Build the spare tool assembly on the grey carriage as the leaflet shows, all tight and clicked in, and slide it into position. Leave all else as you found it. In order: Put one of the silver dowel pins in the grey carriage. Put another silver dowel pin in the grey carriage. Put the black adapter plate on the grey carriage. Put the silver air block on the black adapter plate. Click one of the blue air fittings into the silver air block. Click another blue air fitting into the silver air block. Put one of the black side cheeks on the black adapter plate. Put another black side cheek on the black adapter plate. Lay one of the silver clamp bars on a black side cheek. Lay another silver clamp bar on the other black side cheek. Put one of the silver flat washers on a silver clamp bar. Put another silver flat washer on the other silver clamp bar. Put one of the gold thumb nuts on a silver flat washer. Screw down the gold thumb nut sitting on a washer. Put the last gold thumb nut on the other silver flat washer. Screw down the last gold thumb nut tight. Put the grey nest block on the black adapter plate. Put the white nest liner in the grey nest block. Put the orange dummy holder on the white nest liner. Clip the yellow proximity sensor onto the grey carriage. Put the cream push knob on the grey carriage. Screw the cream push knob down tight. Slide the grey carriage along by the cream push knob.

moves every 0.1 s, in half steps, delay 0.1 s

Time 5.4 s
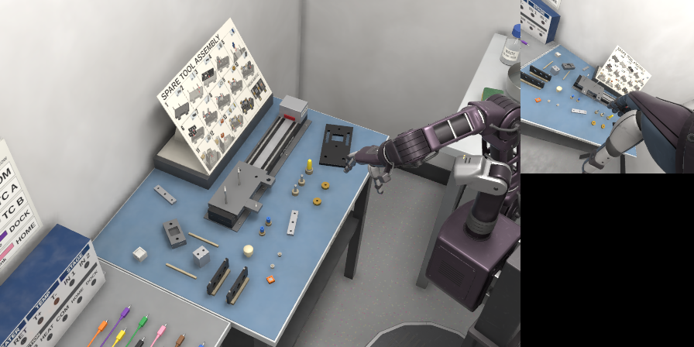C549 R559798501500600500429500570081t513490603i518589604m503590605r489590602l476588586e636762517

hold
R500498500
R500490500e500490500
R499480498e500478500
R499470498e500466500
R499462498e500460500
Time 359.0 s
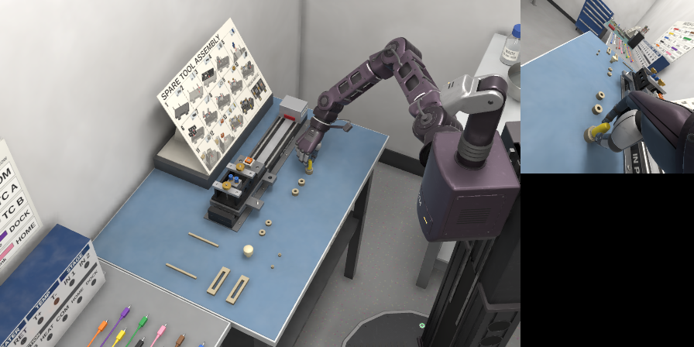C549 R534875584497600497432496427006t512525604i513550606m505537562r492534555l482533550e594784598

Rt501505499i501493498
Rt502516494i503483492m500500498r500500498l500500498
Rt503526489i505474486m500500497
Rt503529487i505473485r500500497
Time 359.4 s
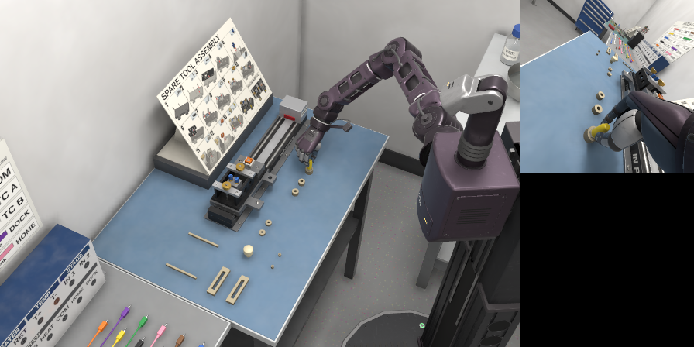C549 R534875584497600497432496427003t513526604i514548605m505537560r492534554l482533548e594784598

R499496498i505473485m500500497l501500498
R499492498t504528487r500500498
R499486498m500500497r500500498l501501498
R501482497r500500498l500500498
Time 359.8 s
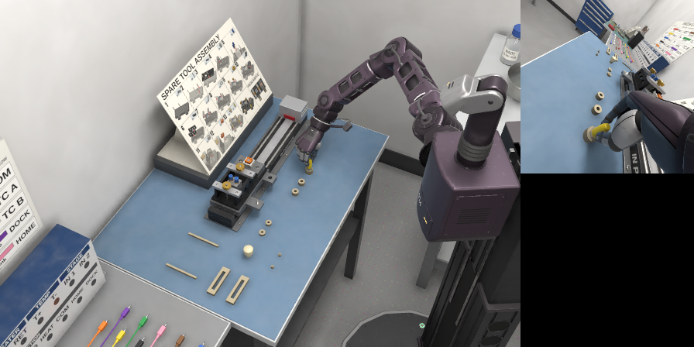C549 R533873584497600497432496427003t512527604i514548605m506537557r492534552l483533546e594783598

R501476497
R500474496m500500498r500500498l500500498
R499478498
R499488498
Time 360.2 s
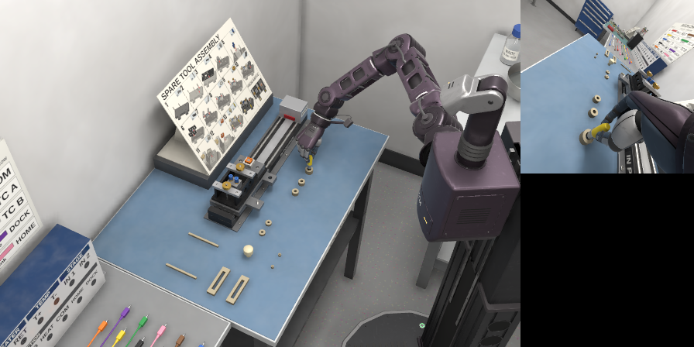C549 R534869584497600497432496427003t512527604i514548605m506537555r492534549l482533544e597781599

Rm500500498r500501498l500501499
hold
hold
R485480489
R466464479m500501499r499501499l500501499
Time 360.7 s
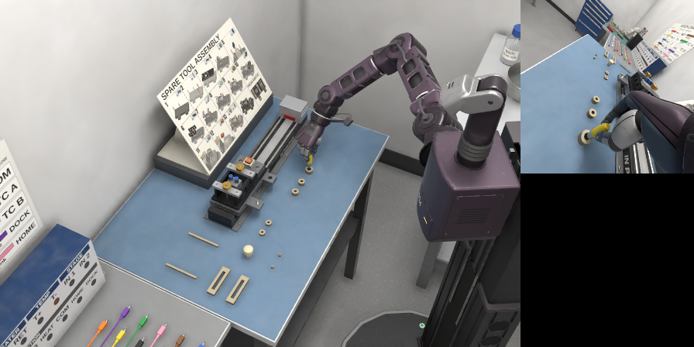C549 R533868584497600497432496427003t512527604i514548605m506537553r492534548l482534543e597781599

R439458464499500498500
R419466452
R409470447501500497500
R411472448
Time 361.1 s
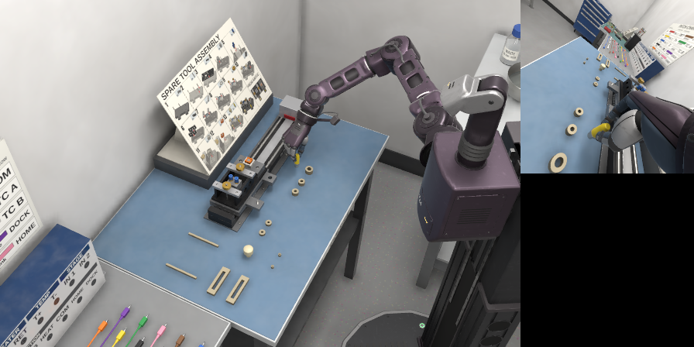C549 R516860574499600497432497426003t512527604i514548605m506538552r491535547l482535542e590784598

R423478455e439514485
R433484459e444514483
R450498470502502499500e453514484
R468514478
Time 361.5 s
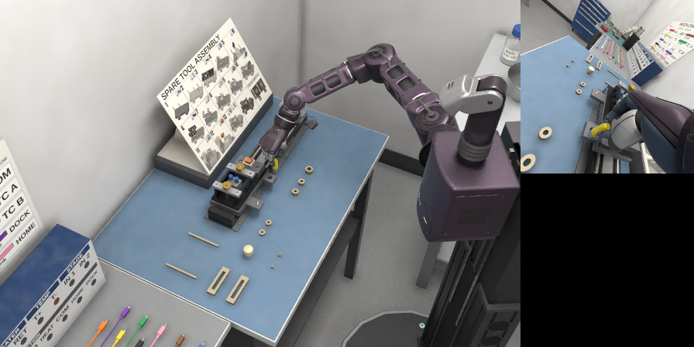C549 R504858568499600498432498427003t512527604i514548605m506538552r491535547l482535542e579788594

R483512489500500500500
R496504495
hold
hold
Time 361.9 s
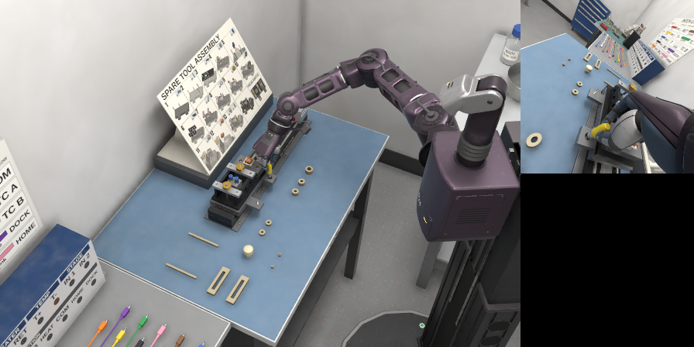C549 R502859567500600497432498427003t512527604i514548605m506538552r491535547l482535542e576789593

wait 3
R501500497
R501504497
R500506496t505528487r500501500
R501506497
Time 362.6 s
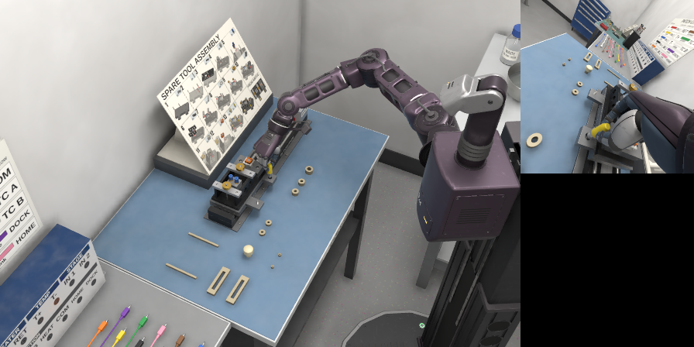C549 R502860567499600497432498427003t512527604i514548605m506538552r491535547l482535542e576789593

R501504497
R501504497
R501506497
R502508499
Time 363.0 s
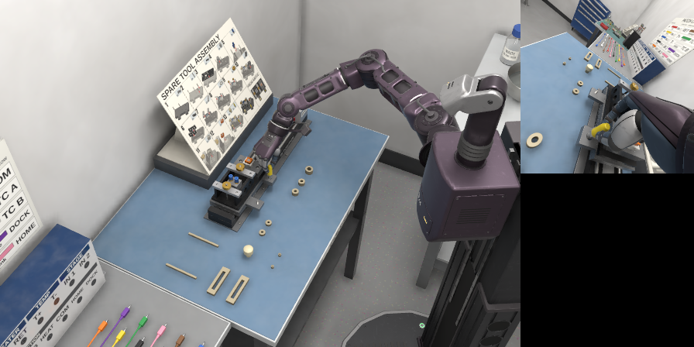C549 R502861567499600497432498427003t513527604i514548605m506538552r491536547l482535542e576790593

R501498497
hold
hold
hold
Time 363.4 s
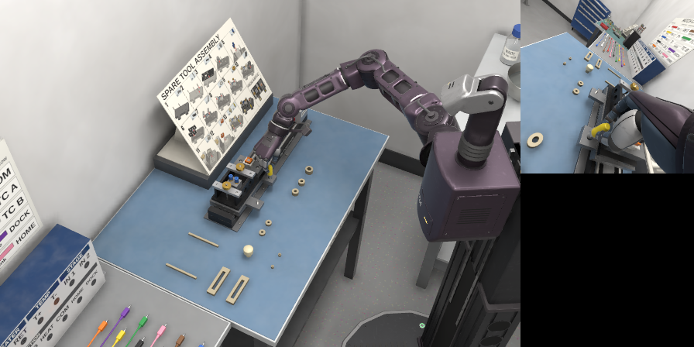C549 R502861567499600497432498427003t513527604i514548605m506538552r491536547l482535542e576790593

hold
hold
R501496497
R502494499
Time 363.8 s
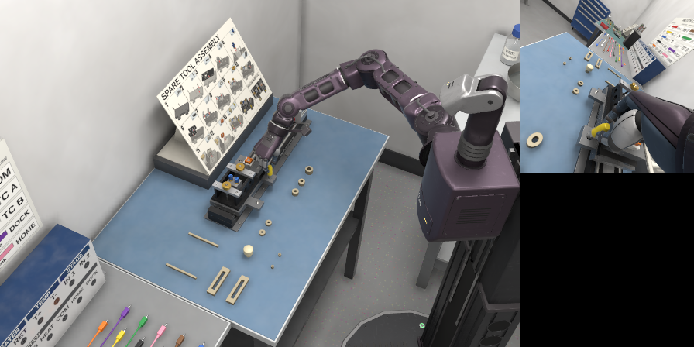C549 R502861567500600497432498427003t513527604i514548605m506538552r491536547l482535542e576790593

hold
hold
hold
R499498498
hold
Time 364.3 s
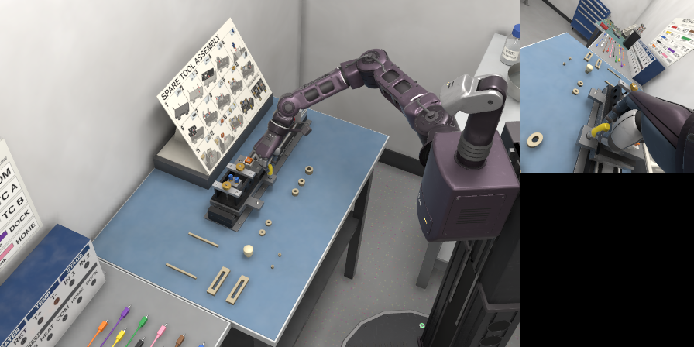C549 R502860567499600497432498427003t513527604i514548605m506538552r491536547l482535542e576789593

hold
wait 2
R500500496
R500502496499500498500
R501506497
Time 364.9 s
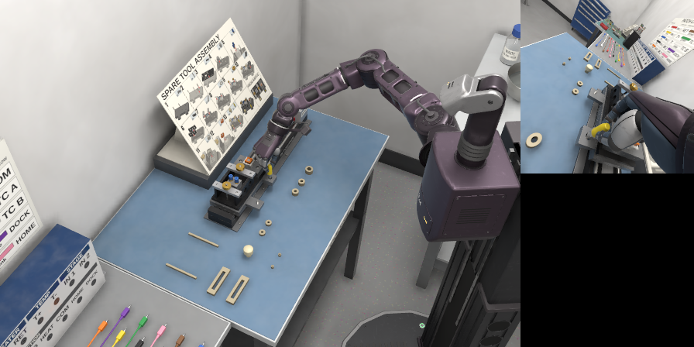C549 R502861567500600497432498427003t513527604i514548605m506538552r491536547l482535542e576790593

R500506500
R501508497
R501498497
R501498497
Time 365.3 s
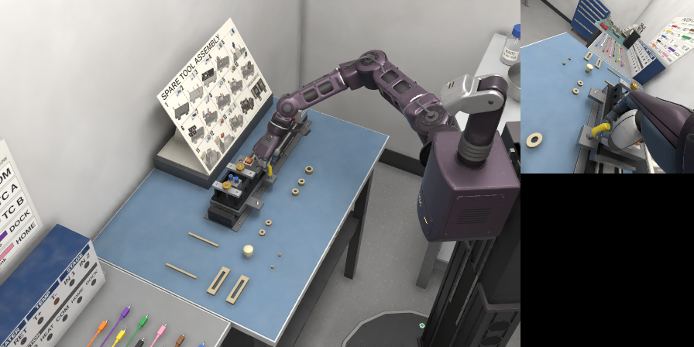C549 R502861567500600497432498427003t513527604i514548605m506538552r491536547l482535542e575790593

hold
hold
hold
hold
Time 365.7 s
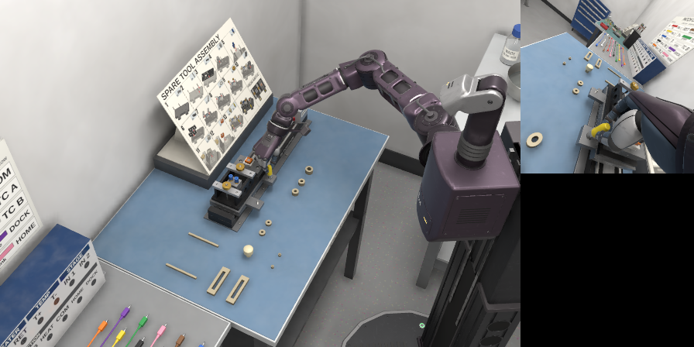C549 R502861567500600497432498427003t513527604i514548605m506538552r491536547l482535542e575790593

R501496497
R501494497
R501494497
R501496497
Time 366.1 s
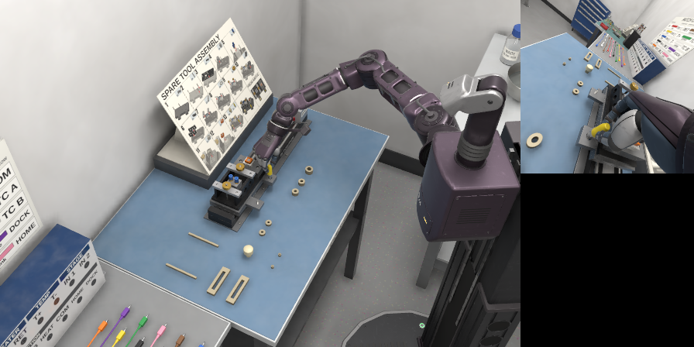C549 R502861567500600497432498427003t513527604i514548605m506538552r491536547l482535542e576790593

hold
Ri505474486
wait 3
R502500499503502501500
R504502500
R504504499
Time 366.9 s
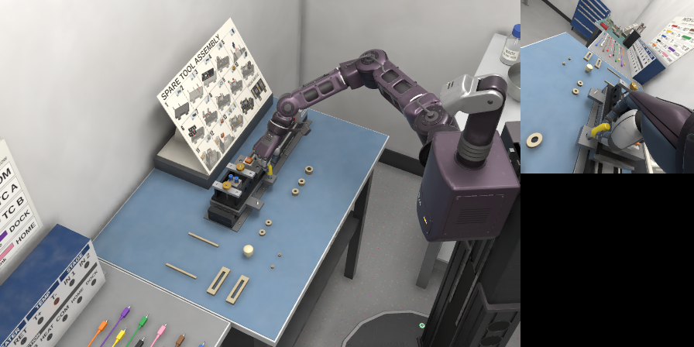C549 R502861567500600498431498427003t513527604i514548605m506538552r491536547l482535542e576789593

R502506499
R499508498
R499508498
R501508497
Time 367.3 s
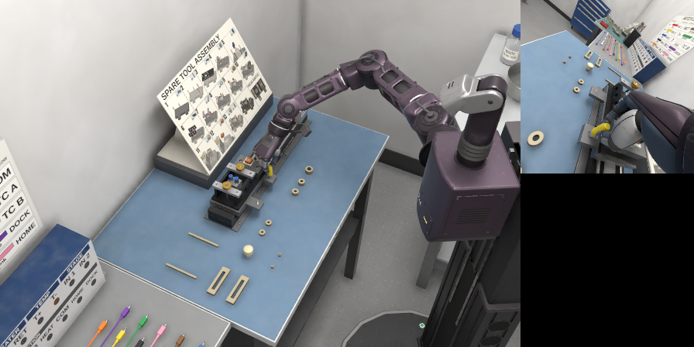C549 R502862567500600498431498427003t513527604i514548605m506538552r491536547l482535542e576790593

R501508497
R501508497
hold
hold
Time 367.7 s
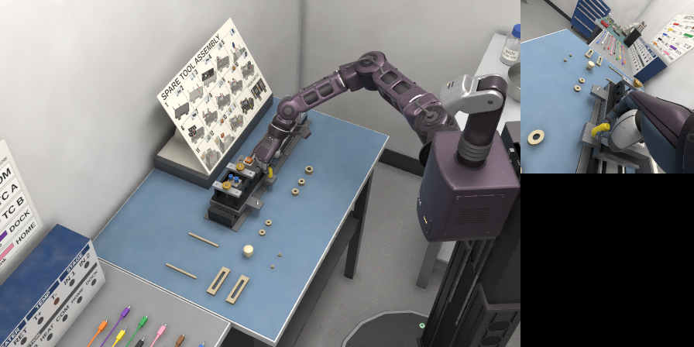C549 R502864567500600498431498427003t513527604i514548605m506538552r491536547l482535542e575791592

hold
hold
R501500497t503521492i503481492
Rt501506498i501494498
Rt500499500i499501500
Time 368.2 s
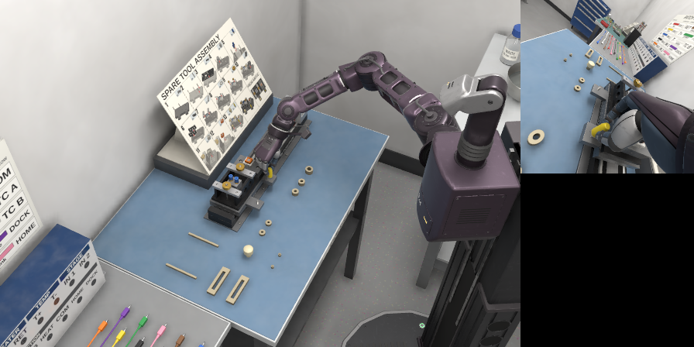C549 R502864567500600498431498427004t513527604i515549606m506538552r491536547l482535542e575791592

Rt500496500i499503500
Rt500495500i499504499
hold
Rt500499500i500503500m500500502r500500501l500500501
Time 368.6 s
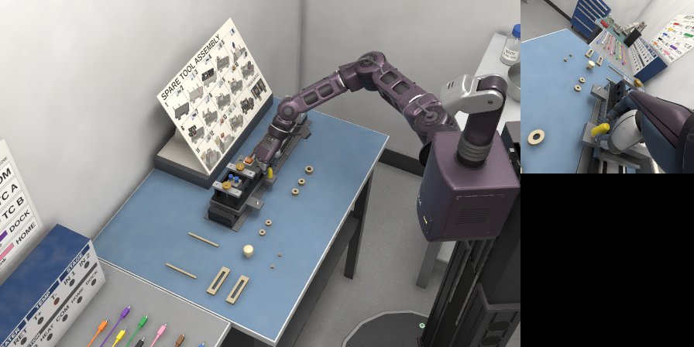C549 R502864567500600498431498427011t513522604i513553605m506538552r491536547l482535542e575791592

Rt500501500i500502500m500500503r500499503l500499503
Rm500499507l501498505
Rm500499504r500498505l500499503
Rm500498504r500500503l501498503
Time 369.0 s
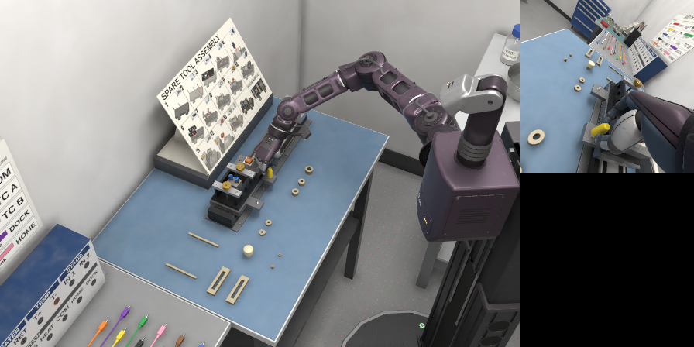C549 R502864567500600498431498427010t513523604i513555605m506537558r491535550l482534546e575791592

Rm500499503r500500503l501499502
R501496497r500500503l501499502
R501490497r500500502
R501482497m499500502r500500502l500500501
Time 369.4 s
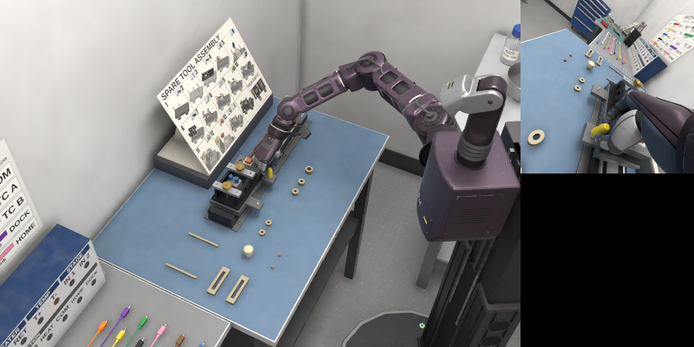C549 R502864567500600498431498427010t513523604i513555605m506536561r492534554l482532549e575791592

R501470497l500500501
R502464499m500501501
R502474499r500499501
hold
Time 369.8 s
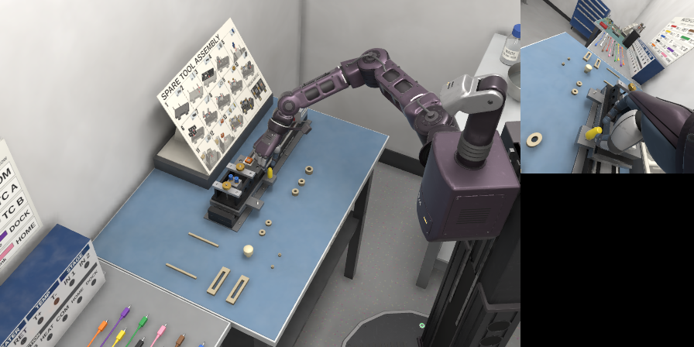C549 R502858567500600498431498427010t513523604i513555605m505537562r492534555l482532550e577788594

hold
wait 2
R501498497502500499500t500504500i500496500
R502498495504500500500
R502500495
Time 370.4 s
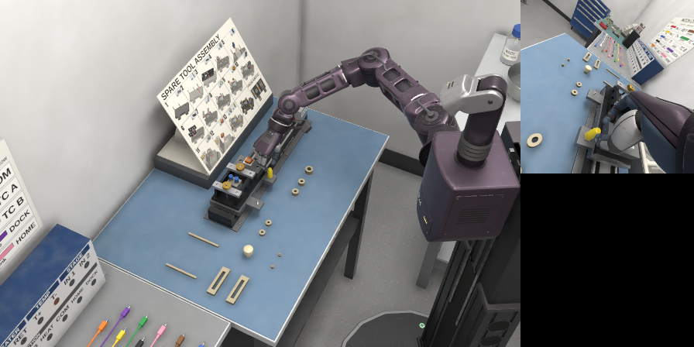C549 R502858567500600499431499427008t513525604i513553605m506537562r492533556l482532550e577788594

Rt499503500i500496500
Rt499503500i500496500
Rt500503500i501496500
R501500497t500503500i500496500
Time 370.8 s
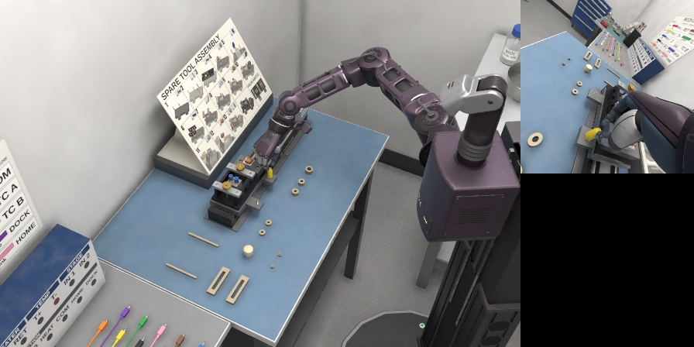C549 R503858567500600500431500427001t512529604i513548605m506537562r492533556l482532550e577788594

R501502497t500503500i500496500
R501506497t500503500i500496500
R501508497t500504501i501496500
R501510497t500504500
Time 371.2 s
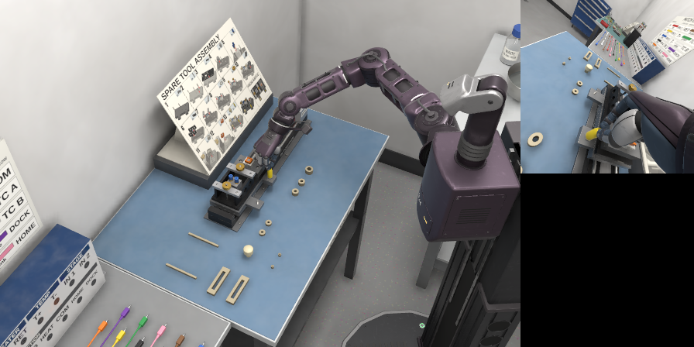C549 R503859567500600500431500427000t513532604i514544606m506537562r492533556l482532550e577789593

R501510497t500505500
R502514499t501505498i501494498r500500499
R500518500t501511496i501489496m500500498r500500498l500501499
R500520500t502516494i503484493m500500497r500500497l501500498
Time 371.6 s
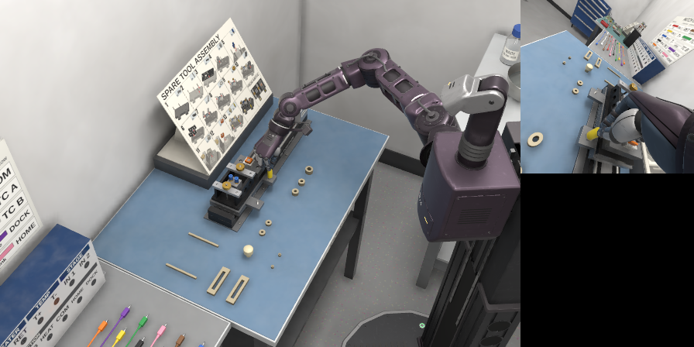C549 R503860567499600500431499427000t512533605i514542605m506537562r492533555l482533549e576789593

R501522497501498497500
Rt502516494m500500497r500500497l501500498
R500520500l500500498
R500512500
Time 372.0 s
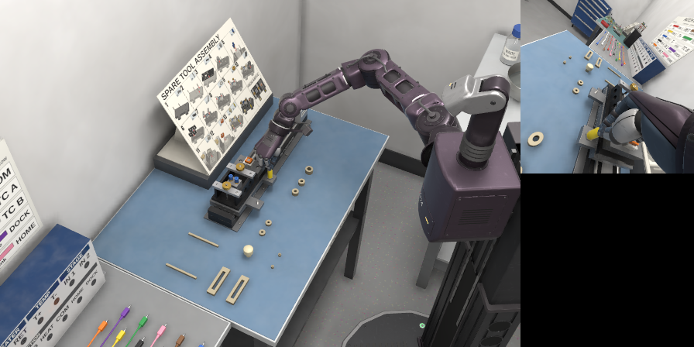C549 R503860567499600500432499427000t512534604i514541605m506537558r492533552l482533546e576789593

R500502500m500500497r500500498l500500498
R499490498r500500498
R499480498i503484493r500500498l500501498
R501480497i503485493m500500498r500501498
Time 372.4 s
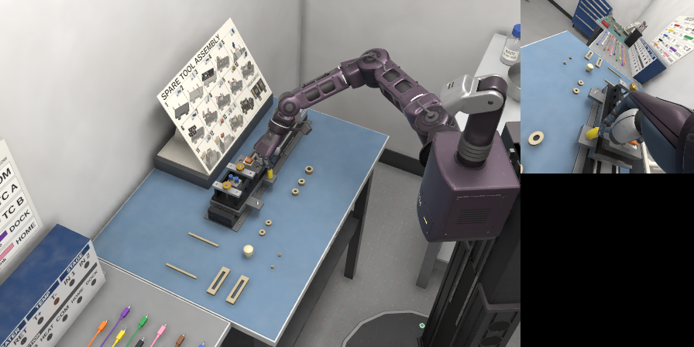C549 R502858567500600500432500427000t511534604i514541605m506537555r492533549l482533544e577789593

Rm500500498l500501499
Rt503512496i502489496m500501498l500501499
Rt503516494i503486494r500501499
Rl500501499
R498494488500506500500t503512495i502488495m500500501r500501500l500501500
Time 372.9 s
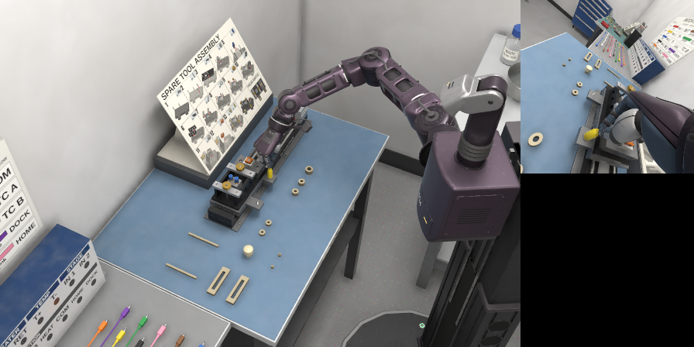C549 R503857567500600500432500427000t511535604i514541605m506538553r492535548l482534543e577788594

R492488469500514500500t503499499i500503500m500499504r500500502l501499502
R486492441501522502500t502484500i498520501m500500505r500499505l501498505
R480510414500530500500t501478500i498525501m500499507l501498506
R475526396500536500500i498521500m500499506
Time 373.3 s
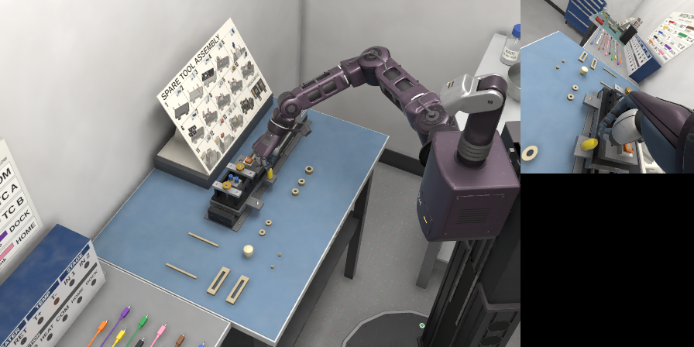C549 R500857557500600500422500437011t513523604i514556606m506537558r492534552l483533547e575788593

R473534386498540501500t500490500i499510499r500500502l500500502
R471534380499542503500l500500501
R470534379500544504500i499500500r500500502
R470534383500544504500
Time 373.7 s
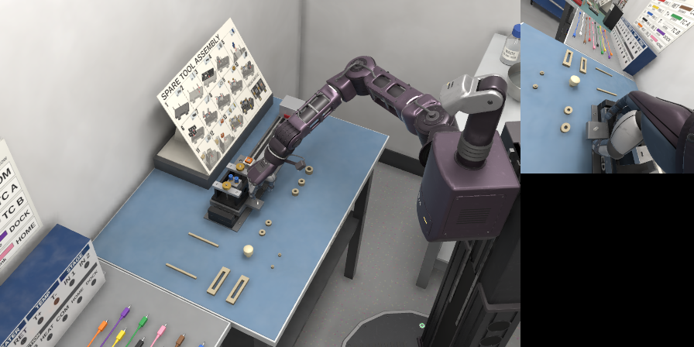C549 R495863537500600500410500457025t512513604i513566605m506536562r492534554l482533550e563796585

R472532393499542503500
R476528404499536503500
R481524417501530502500
R484522431501526502500
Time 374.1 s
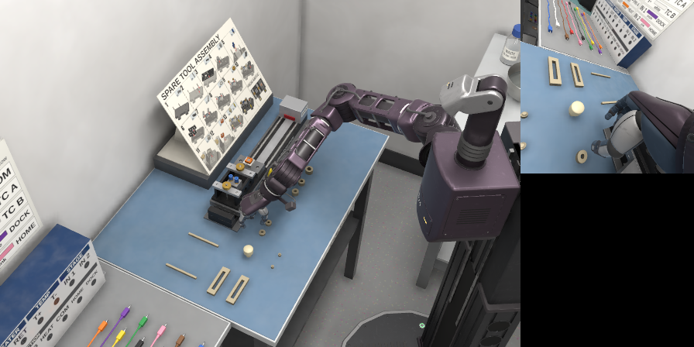C549 R489869514498600499401498485025t512513604i512565606m506536562r492534555l482533550e552809571

R487516445501522502500
R491512461501516502500
R497506480
hold
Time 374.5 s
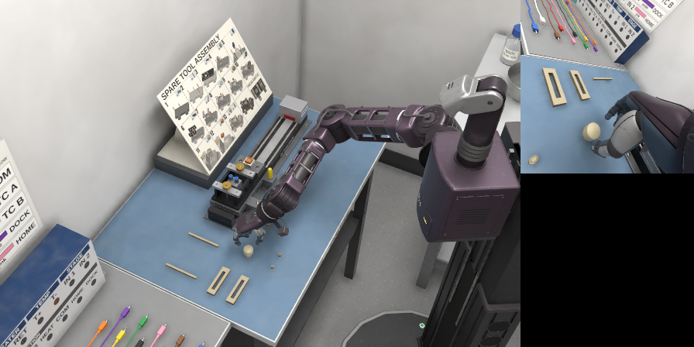C549 R486872506498600500400498497025t512513604i512565606m506536562r492534555l482533550e548814562

hold
hold
hold
R502512499
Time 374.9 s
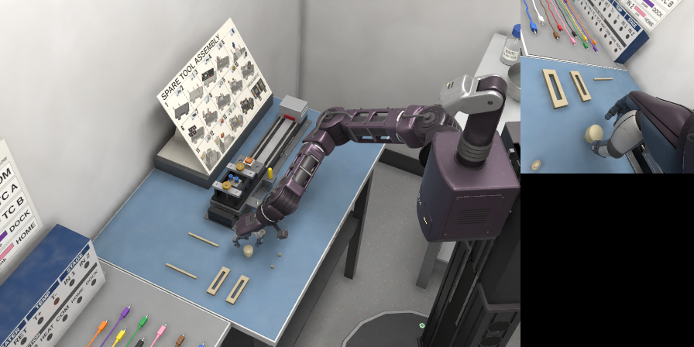C549 R487872506497600500400497496025t512513604i512565606m506536562r492534555l482533550e548814562

R503526501
R503530501
R504522499
R501514497
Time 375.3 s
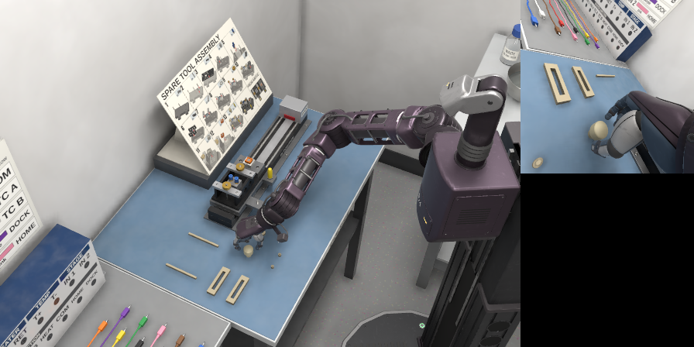C549 R487877507497600500400497496025t512513604i512565606m506536562r492534555l482533550e549816561

R501508497
hold
hold
hold
Rt500512500i500488500
